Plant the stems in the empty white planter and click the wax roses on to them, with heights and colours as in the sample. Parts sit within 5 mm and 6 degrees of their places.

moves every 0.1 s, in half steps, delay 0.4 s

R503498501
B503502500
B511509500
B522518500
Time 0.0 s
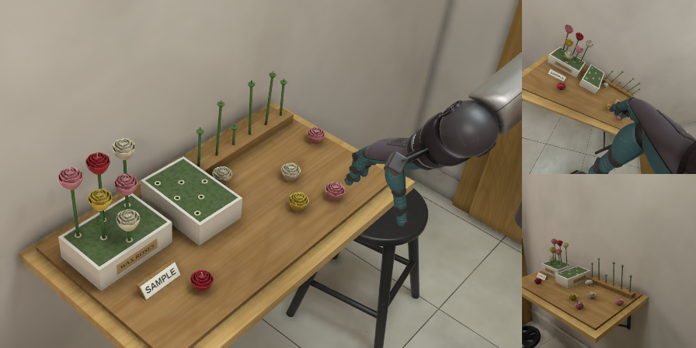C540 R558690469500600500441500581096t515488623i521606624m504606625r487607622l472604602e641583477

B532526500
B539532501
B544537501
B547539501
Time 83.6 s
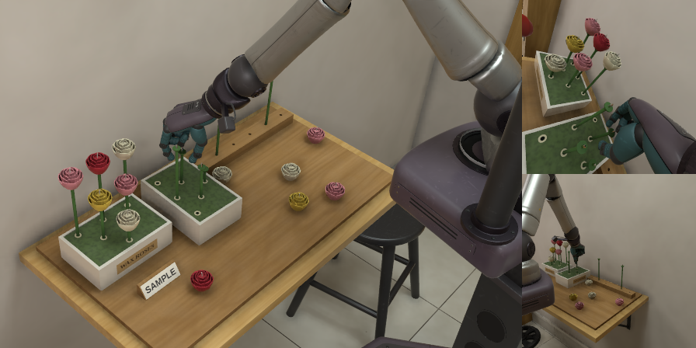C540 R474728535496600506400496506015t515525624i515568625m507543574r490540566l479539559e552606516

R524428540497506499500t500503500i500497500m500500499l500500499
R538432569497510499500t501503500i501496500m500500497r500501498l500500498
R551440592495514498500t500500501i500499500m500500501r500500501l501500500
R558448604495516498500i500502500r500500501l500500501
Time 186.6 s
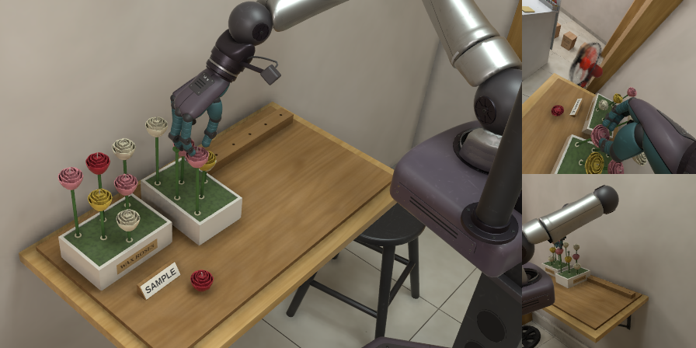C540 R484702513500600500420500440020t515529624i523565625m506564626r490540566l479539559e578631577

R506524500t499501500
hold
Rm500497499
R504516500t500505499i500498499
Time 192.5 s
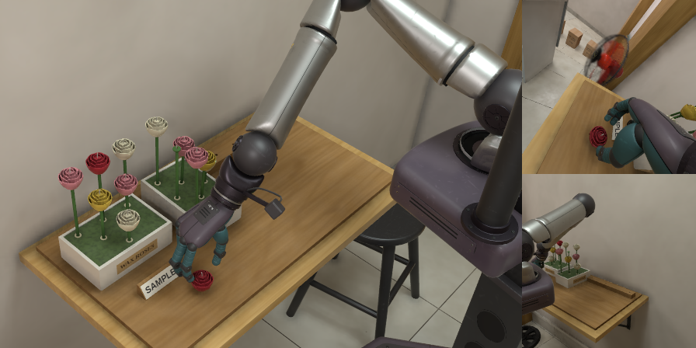C540 R489747478500600500420500440046t515516625i524577625m507578626r490541566l478539560e547640555

hold
hold
Rt500507500i500495500m500494500
hold
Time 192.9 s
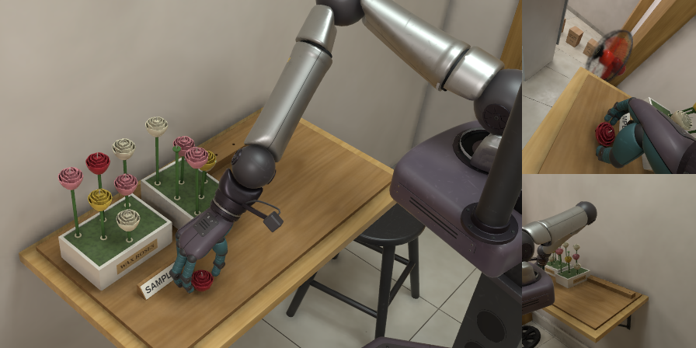C540 R489754478500600500420500441046t515516625i524577625m507578626r490541566l478539560e546647556

Rt500506500i500495500m500494500
Rt500500499i500495500m500499500
Rt500504499i500498500m500497499
Rt501511498i500497499m500495498r500500498l501500498
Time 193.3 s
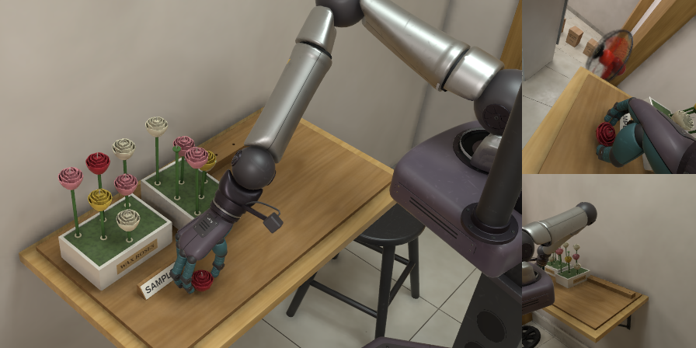C540 R489754478500600500420500441040t515519625i524575625m507575626r490541566l478539560e546648556

Rt501517497i499495499m500493498r500500497
Rl501500497
R503494501t501515497i499493499m499492498r500500497
R503476501l500500498
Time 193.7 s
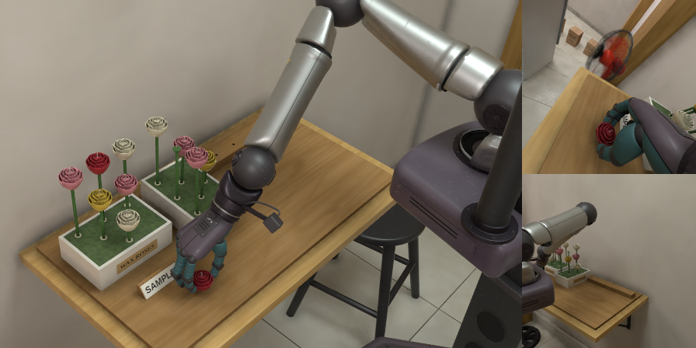C540 R489754478500600500420500441037t515520624i524572626m507572626r490541566l478539559e546648556

R503452501r500500497l500500498
R503418503
R500390506r499500497l500501498
R498370516
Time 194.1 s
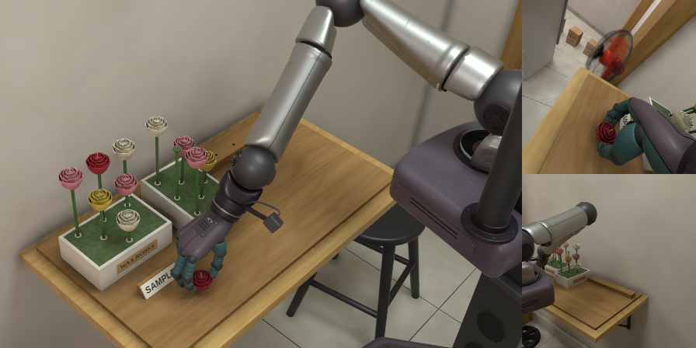C540 R489754478500600500420500441034t515522624i524572626m506572626r491541562l479539556e546648556

R494358524r500501498l500501498e559376481
R490356536e571420522
R488358546e576464556
R485364560r500501499l500501499e574494574
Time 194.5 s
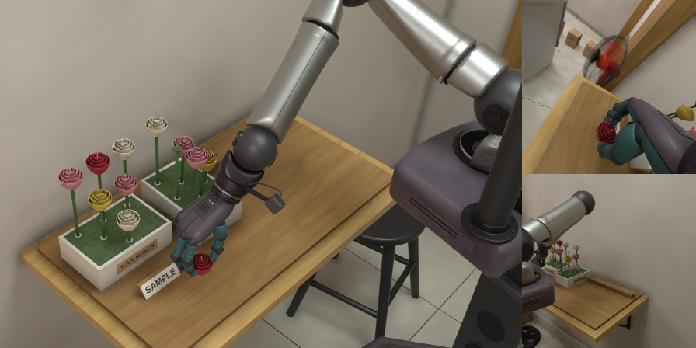C540 R488741479500600500420500441034t515522624i524572626m506572626r490540559l479540554e549636554

R481368572e569508574
R475378585e564518570
R473390596r499501499l500500499e556524562
R467406609e547532555
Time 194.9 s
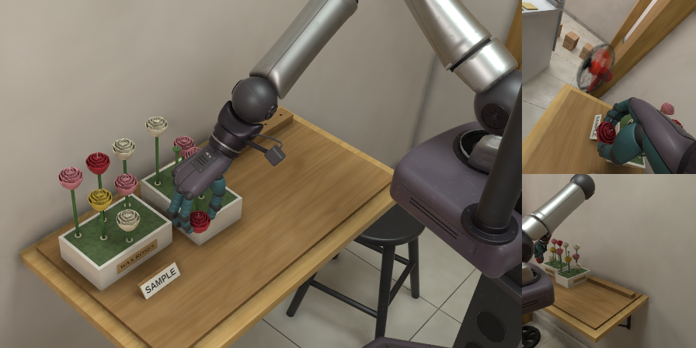C540 R486719485500600500419500441034t515522624i524572626m506572626r490541557l478541552e559620555

R463424620e539538549
R461454625e526546544
R464484621e514552537
R473516592e505548528
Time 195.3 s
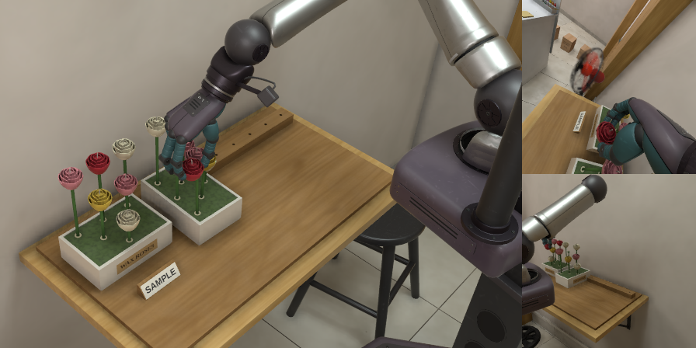C540 R482700499500600500419500441034t515522624i524572626m506572626r490542556l478542551e570622566

R484536558e497544520
R494534528
R500522511
hold
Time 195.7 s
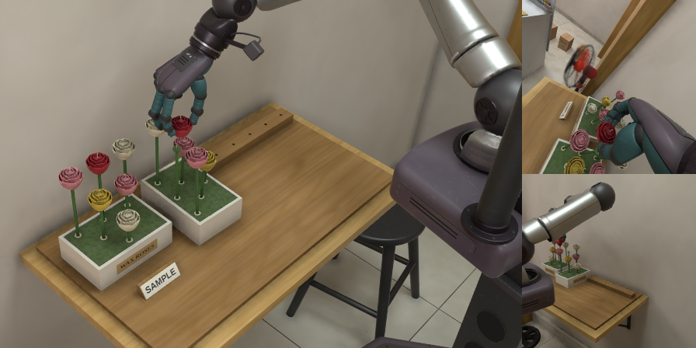C540 R475693518500600500420500441034t515522624i524572626m506572626r490543556l478542551e575628574

hold
hold
hold
hold
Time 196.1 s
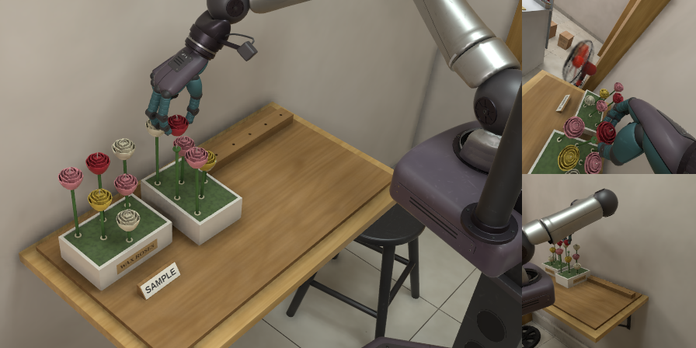C540 R473698523500600499420500441034t515522624i524572626m506572626r490543556l478542551e574634576

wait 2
R503510501
R501522504
R502534506
R502538506
R504532505
R503522501
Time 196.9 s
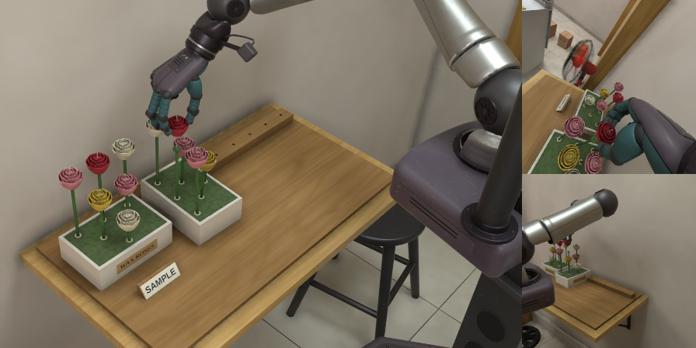C540 R473699523500600500420500441034t515522624i524572626m506572626r490543556l478542551e574634576

R503516501
R502512499
R503510501
R504508500
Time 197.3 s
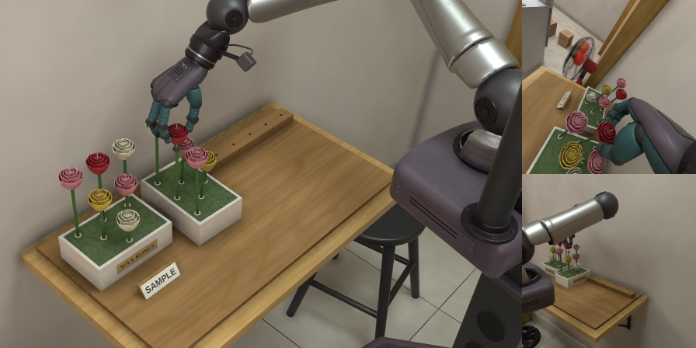C540 R473704524500600500420500441034t515522624i524572626m506572626r490543556l478542551e574636577

hold
hold
hold
R502498499
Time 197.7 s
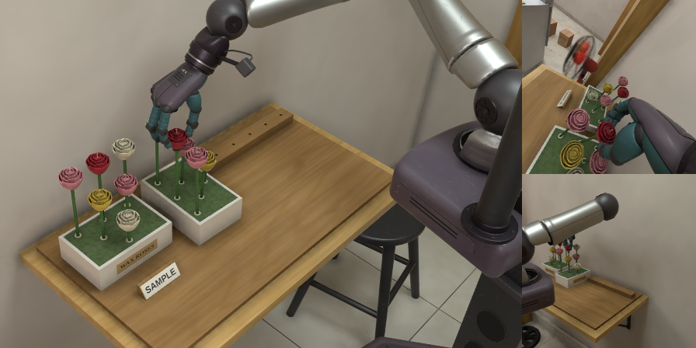C540 R473707524500600500420500441034t515522624i524572626m506572626r490543556l478542551e573637577

hold
Rt500514497i499492498m501493498
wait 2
Rt500507499i499497500m500496499
Rt501500500i500501500m499500500
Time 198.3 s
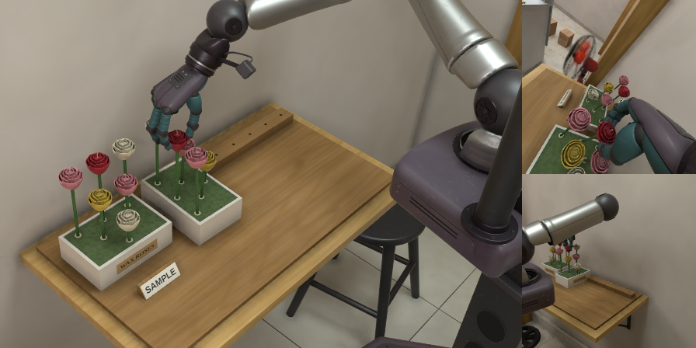C540 R473708524500600500420500441034t515522624i524572626m506572626r490543556l478542551e573638577

Rt501498500i500502500m499502500
Rt501496500i500504500m500504500
Ri500504500m500504500
hold
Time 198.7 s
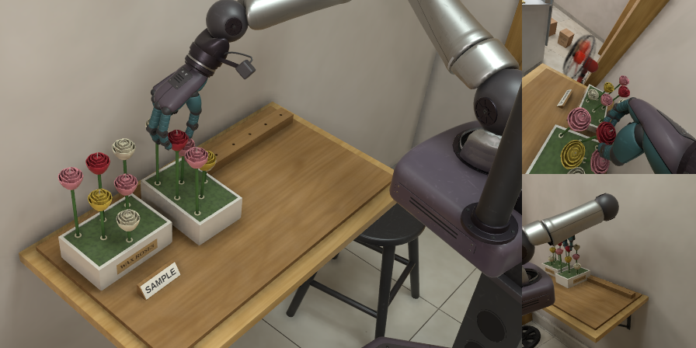C540 R473708524500600500420500441035t514522624i523572625m507572626r490543556l478542551e573638577

Ri500501500r500500503l501499504
Rt500499500r500499504l500499503
R504488499r500498507l501498506
R504468499r500499504l500499503
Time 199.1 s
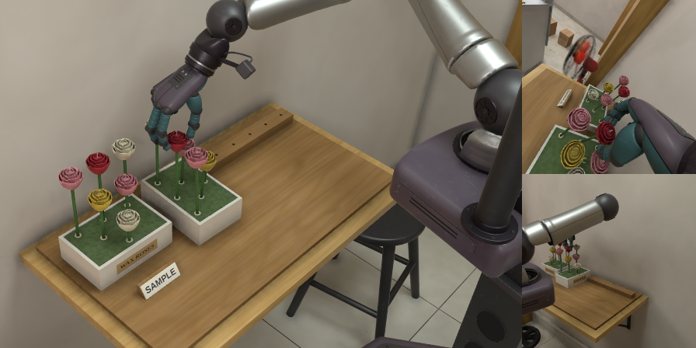C540 R473708524500600500420500441043t515518624i523576625m506576626r490543556l478542551e573638577

R504460499r500501503l500500503
R502466499r500500502l500500502
Rr500500502l501499502
Rl501500501
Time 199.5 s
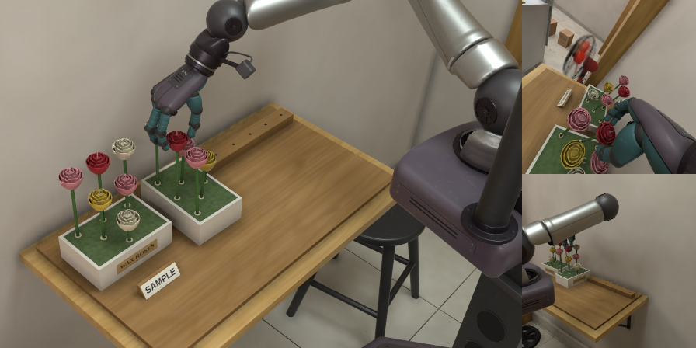C540 R473707524500600500420500441045t515517624i524577625m506577626r490541561l478540555e573638577

Rr500499501l501500501
Rm500500499r500499501
Rt500512500i500488500m500487499r500499501
hold
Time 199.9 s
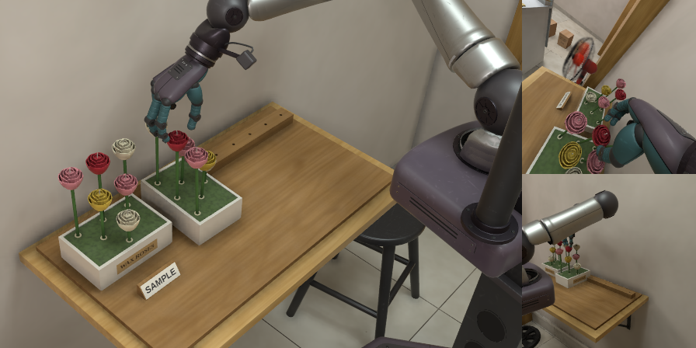C540 R473702524500600500420500441045t515517624i524577625m506577626r490541564l478539558e574635577

Rt500502500i500499500m500499500
Rt501507498i500497499m500498499r500500499l500500499
Rt500502500m500499500r500500501l500500501
Rt501507499i500493499m500494499r500500499l500500499
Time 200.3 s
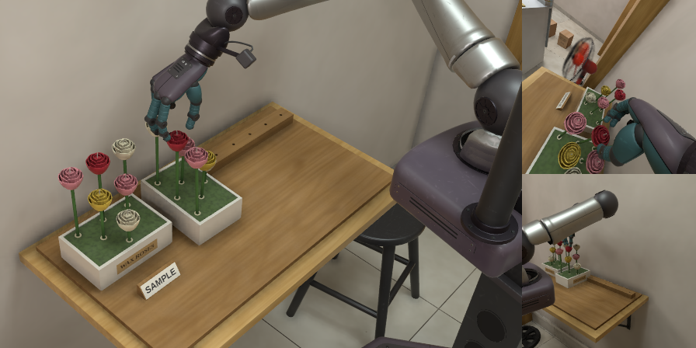C540 R473702524500600500420500441032t515523625i524570626m506570625r490540566l479539559e574635577

Rt501509498i499494499m500494499r500500497l501500497
Rt500500501i500500501m500499501r500500501l501500500
Rt499501500i500501500m500500501r500500501l500500501
Rt499495501i501502501m500502501r500500502
